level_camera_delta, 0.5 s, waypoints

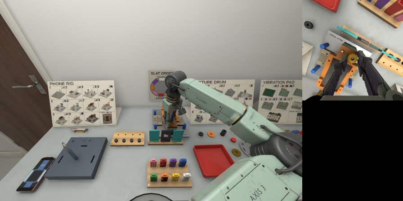R 102 434 404, 0 100 0, -88 0 -47, 28. Base. Head 0 36. Camera 557, 0 59 81, 100 0 0

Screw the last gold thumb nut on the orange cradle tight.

R500500499500501500489 B500500500 E500500
